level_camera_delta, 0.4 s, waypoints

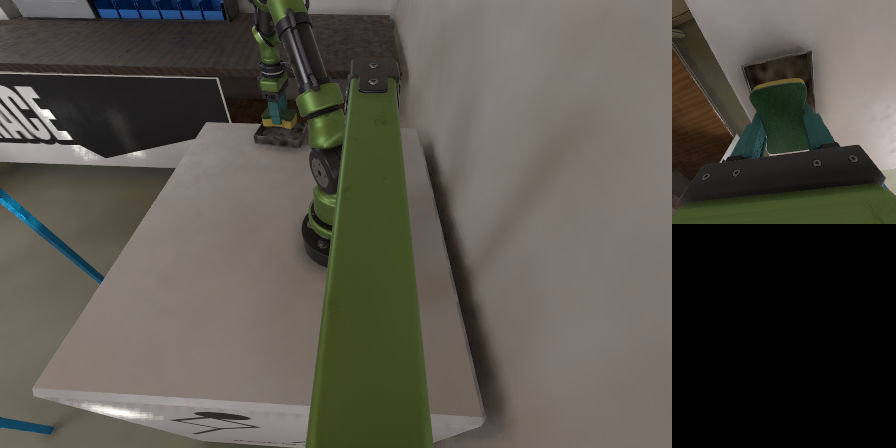R -174 465 845, 0 100 0, -18 0 -98, 50. Camera 1383, 0 76 65, 100 0 0

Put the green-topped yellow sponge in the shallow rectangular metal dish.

R500529500500500500498
